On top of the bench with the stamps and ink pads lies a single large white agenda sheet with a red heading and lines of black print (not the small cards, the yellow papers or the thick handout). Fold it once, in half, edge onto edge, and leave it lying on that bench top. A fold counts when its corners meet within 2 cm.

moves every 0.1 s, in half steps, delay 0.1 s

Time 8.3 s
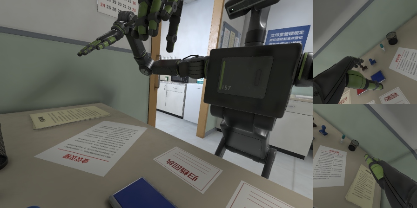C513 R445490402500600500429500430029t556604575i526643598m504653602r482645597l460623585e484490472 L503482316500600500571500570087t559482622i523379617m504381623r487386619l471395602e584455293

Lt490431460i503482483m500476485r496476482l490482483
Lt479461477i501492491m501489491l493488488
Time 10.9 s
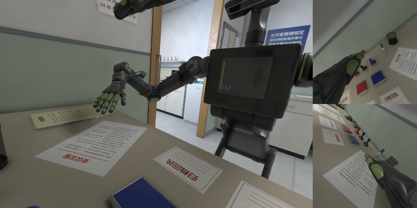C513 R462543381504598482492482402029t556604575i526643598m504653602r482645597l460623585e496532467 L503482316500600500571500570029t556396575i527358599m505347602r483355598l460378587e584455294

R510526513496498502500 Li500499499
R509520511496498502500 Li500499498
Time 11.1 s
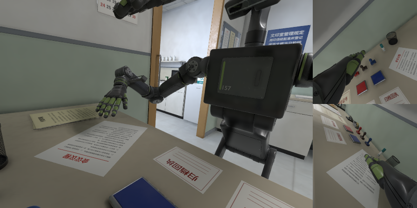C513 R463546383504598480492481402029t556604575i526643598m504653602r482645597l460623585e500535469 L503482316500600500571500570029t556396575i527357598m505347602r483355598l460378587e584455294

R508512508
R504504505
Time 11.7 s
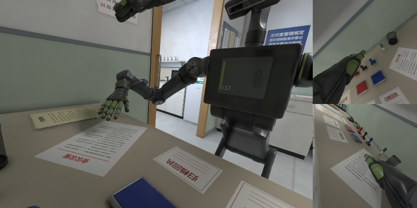C513 R463549384504598479493479402029t556604575i526643598m504653602r482645597l460623585e503537470 L503482316500600500571500570027t556396575i526361602m505347602r483355598l460378587e584455294

hold
hold
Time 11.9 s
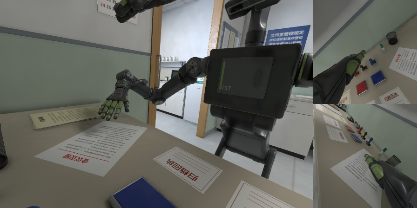C513 R463549384504598479493479402029t556604575i526643598m504653602r482645597l460623585e503537470 L503482316500600500571500570027t556396575i526361602m505347602r483355598l460378587e584455294

R504494500
Li500497496
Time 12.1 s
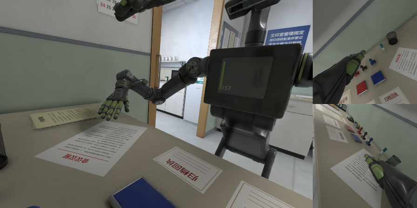C513 R463549384504598479493479402029t556604575i526643598m504653602r482645597l460623585e503537470 L503482316500600500571500570028t556396575i527360601m505347602r483355598l460378587e584455294

hold
hold
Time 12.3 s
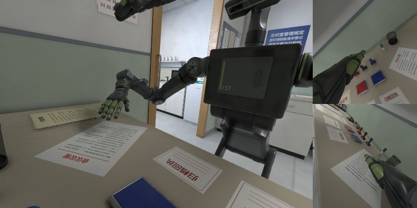C513 R464549384504598479493479402029t556604575i526643598m504653602r482645597l460623585e503537471 L503482316500600500571500570028t556396575i527359601m505347602r483355598l460378587e584455294

R504508498
R504530498
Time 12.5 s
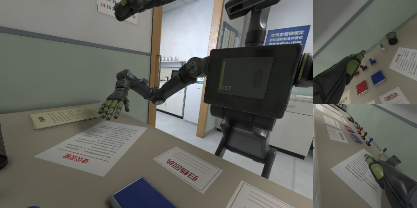C513 R464549384504598479493479402029t556604575i526643598m504653602r482645597l460623585e503537471 L503482316500600500571500570028t556396575i526359601m505347602r483355598l460378587e584455294

R502546499
R502548499
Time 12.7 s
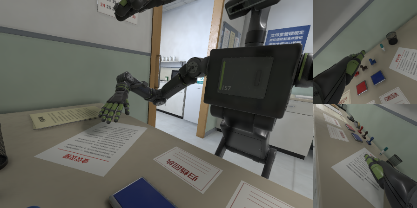C513 R464553384504598479493479402029t556604575i526643598m504653602r482645597l460623585e504538471 L503482316500600500571500570028t556396575i526359601m505347602r483355598l460378587e584455294

R502540499
R503532501
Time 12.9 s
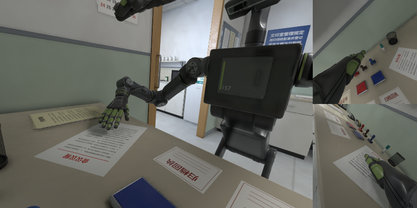C513 R464559384504598479493479402029t556604575i526643598m504653602r482645597l460623585e506541470 L503482316500600500571500570028t556396575i526359601m505347602r483355598l460378587e584455294

R503522501
R502510499
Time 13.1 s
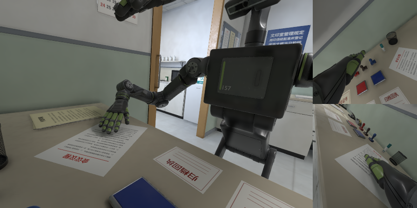C513 R464562384504598479493480402029t556604575i526643598m504653602r482645597l460623585e508542470 L503482316500600500571500570028t556396575i526359601m505347602r483355598l460378587e584455294

hold
hold
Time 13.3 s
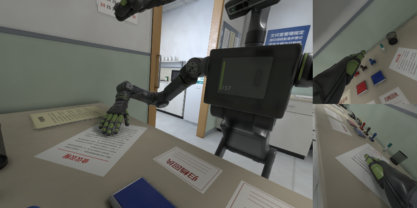C513 R464563384504598479493480402029t556604575i526643598m504653602r482645597l460623585e509542470 L503482316500600500571500570028t556396575i526359601m505347602r483355598l460378587e584455294

R507500506500502500500
R516502517500508500500
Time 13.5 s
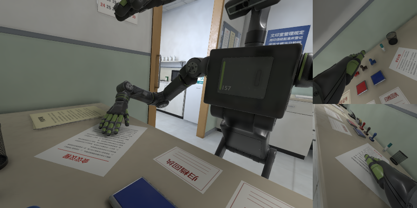C513 R464563384504598479493480402029t556604575i526643598m504653602r482645597l460623585e509542470 L503482316500600500571500570028t556396575i526359601m505347602r483355598l460378587e584455294

R525502528500514500500
R533500540500518500500
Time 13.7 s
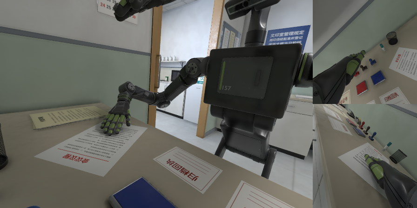C513 R466564387503598479489480403029t556604575i526643598m504653602r482645597l460623585e511543472 L503482316500600500571500570028t556396575i526359601m505347602r483355598l460378587e584455294

R541502550500522500500
R546504554500524500500
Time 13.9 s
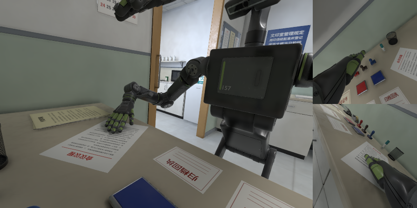C513 R469564391502598479482479404029t556604575i526643598m504653602r482645597l460623585e517544476 L503482316500600500571500570028t556396575i526359601m505347602r483355598l460378587e584455294

R545504552500524500500
R543502549502524499500
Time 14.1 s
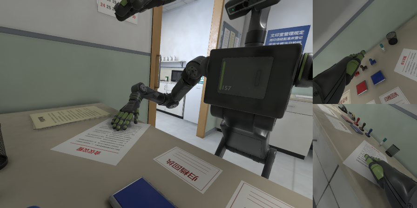C513 R474564397499598478473479406030t556604575i526643598m504654601r482645597l460623585e526545480 L503482316500600500571500570028t556396575i526359601m505347602r483355598l460378587e584455294

R539502544502522499500
R533502540502520499500
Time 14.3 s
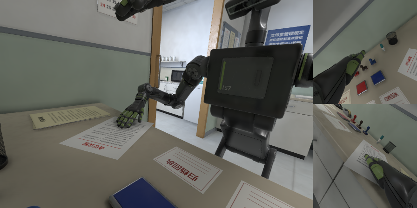C513 R479564402497598478465479409030t556604575i526643598m504655600r482645597l460623585e536545483 L503482316500600500571500570028t556396575i526359601m505347602r483355598l460378587e584455294

R530502535502516499500m501498503
R527502532502514499500m501497504r500499501
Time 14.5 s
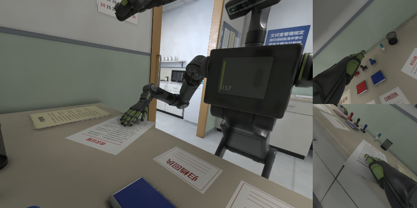C513 R482564407495597478458478412030t556604575i526643598m504655600r482645597l460623585e545545484 L503482316500600500571500570028t556396575i526359601m505347602r483355598l460378587e584455294

R525502528502514499500
R523502523501512497500m500496504r500499502
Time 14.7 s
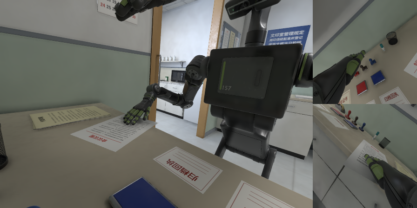C513 R485564410494597478453478414030t556604575i526643598m505655600r483645596l460623585e552545485 L503482316500600500571500570028t556396575i526359601m505347602r483355598l460378587e584455294

R520504520501512497500m500496505
R517504519502510499500m500495505r499499502
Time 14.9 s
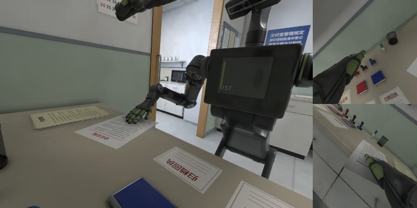C513 R487564413493597478449478417030t556604575i526643598m505655600r483646596l460623585e558544485 L503482316500600500571500570028t556396575i526359601m505347602r483355598l460378587e584455294

R515502515504508498500r499498502
Rm499495506
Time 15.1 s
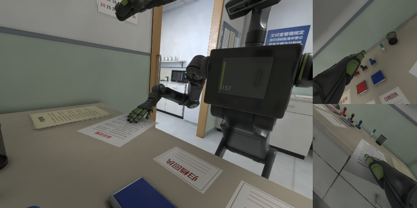C513 R489565415492597479446478419030t556604575i526643598m505655600r482646597l460623585e563544485 L503482316500600500571501570028t556396575i526359601m505347602r483355598l460378587e584455294

Rm499495506r500499501
Rm499495506r500498502
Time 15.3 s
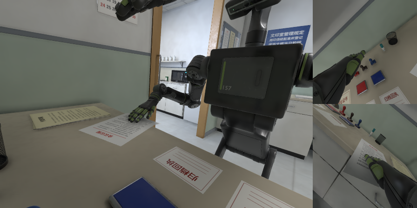C513 R489564416491597479445478419030t556604575i526643598m505655600r482645597l460623585e565543485 L503482316500600500571501570028t556396575i526359601m505347602r483355598l460378587e583455294

Rm499494506
L501500497
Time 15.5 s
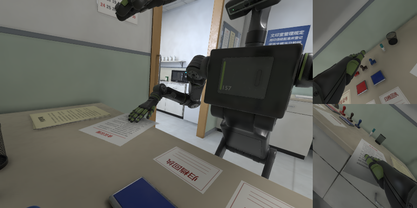C513 R489564416491597479445478419030t556604575i526643598m505655601r482645597l460623585e565543485 L503482316500600500571501570028t556396575i526359601m505347602r483355598l460378587e583455294

L508518509499508503500
L515542524498518505500
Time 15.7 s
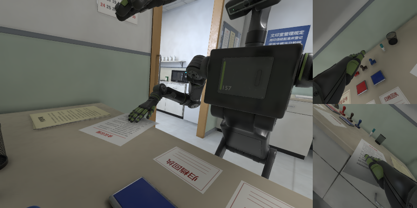C513 R489564416491597479445478419030t556604575i526643598m505654601r482645598l460623585e565543485 L503482316499600499571501570028t556396575i526359601m505347602r483355597l460378587e584455294

Rm498494507 L520560535496526506500
L523570538494532507500
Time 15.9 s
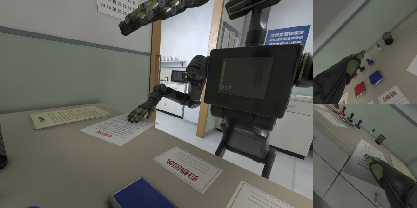C513 R489564416491597479446478419030t556604575i526643598m505654601r482645598l460623585e565543485 L505488319497600498577503564028t556396575i526359601m505347602r483355597l460378587e585457291

L523578542495534509500
Rm498493507 L521580543498534510500e515542474
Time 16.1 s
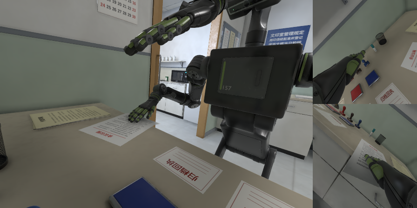C513 R489564416491597479446478419030t556604575i526643598m505654601r482645598l460623585e565543485 L507496324494600496584507553028t556396575i526359601m505347602r483355597l460378587e586462288

L518580542500534509500
Rr501499501 L518578540500534509500
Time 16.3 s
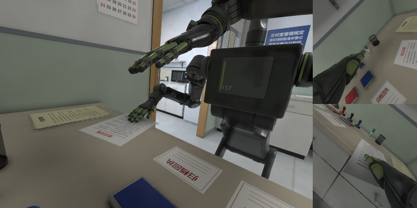C513 R489564415491597479446478419030t556604575i526643598m504654601r482644598l460623585e565543485 L509505329490599496590511542028t556396575i526359601m505347602r483355597l460378587e588467285

L515578539498534510500
L512578538498534510500
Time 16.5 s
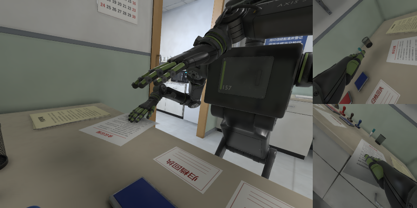C513 R489564415491597479446478419030t556604575i526643598m504654601r482644598l460623585e565543485 L511514334486599497594515529028t556396575i526359601m505347602r483355597l460378587e589472283

L510578537500534509500
L508578538502534510500e510560489
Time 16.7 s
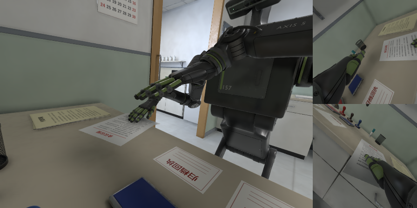C513 R489564415491597479446478419030t556604575i526643598m504654601r482644598l460623585e565543485 L512523338482598498597518517028t556396575i526359601m505347602r483355597l460378587e590479281

Rm498493508r501500500 L506580539502534510500e509558492
L503580538500534511500
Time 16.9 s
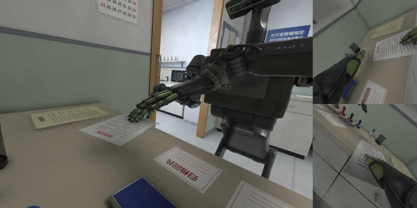C513 R489564415491597479446478419030t556604575i526643598m504654601r482644598l460623585e565543485 L512532342478598501598522504028t556396575i526359601m505347602r483355597l460378587e591486280

L489580535501530508500
L472580530502522505500
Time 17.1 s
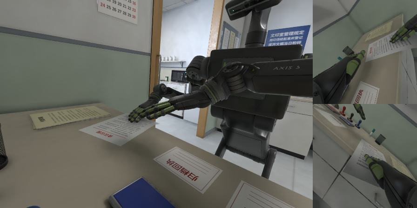C513 R489564416491597479446478419030t556604575i526643598m504654602r483644598l460623585e565544485 L512541347475597504596525491028t556396575i526359601m505347602r483355597l460378587e591493280

R499506498 L453582523502514504500
Rm499492508 L441576515e464552533
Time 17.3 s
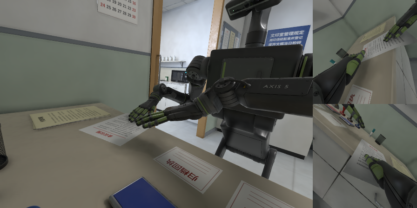C513 R489564416491597479446478419030t556604575i526643598m504654602r483644598l460623585e565544485 L508550350474596506595527484028t556396575i526359601m505347602r483355597l460378587e590500281

Rr499500500 L447570508e470544531
L462558503e480538524
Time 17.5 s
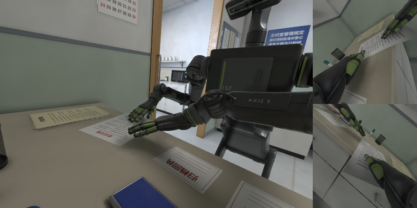C513 R489564416491597479446478419030t556604575i526643598m504654602r483644598l460623585e565543485 L502558352474596507595527483028t556396575i526359601m505347602r483355597l460378587e586506284

L481544502e493532514
L494528501e498522510
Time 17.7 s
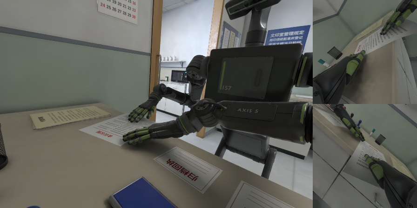C513 R489564416491597479446477419030t556604575i526643598m504654601r482645598l460623585e565543485 L498564352474596507595527483028t556396575i526359600m505347602r483355597l460378587e584510287

L499516498i500500499e502512504
L500512496i501500499e499504503
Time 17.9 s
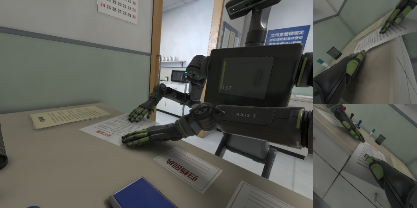C513 R489564416491597479446478419030t556604575i526643598m504654602r482645598l460623585e565543485 L498566353472596507594529483030t556396575i526357597m505345600r482355597l460378587e584512288

Rm500492508 Li501500499m500502503e496498502
Li501500498
